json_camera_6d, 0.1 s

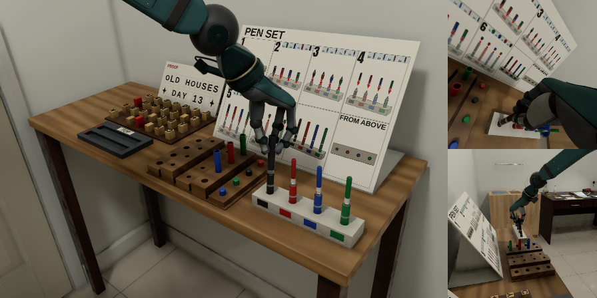R 88 -6 696, 2 94 33, 92 -15 37, 3, tips 15 35 125, 24 50 125, 7 56 125. Camera 1257, -7 -87 -48
{"arm": {"position": [0.088, -0.006, 0.696], "rotation": [-0.398, -0.293, 0.870, 0.917, -0.152, 0.368], "gripper": 0.003, "thumb": [0.015, 0.035, 0.125], "index": [0.024, 0.050, 0.125], "middle": [0.007, 0.056, 0.125]}}

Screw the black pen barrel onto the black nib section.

{"arm": {"position": [0.098, -0.004, 0.691], "rotation": [-0.304, -0.381, 0.873, 0.951, -0.070, 0.301], "gripper": 0.000, "thumb": [0.016, 0.048, 0.120], "index": [0.023, 0.047, 0.124], "middle": [0.006, 0.050, 0.122]}}
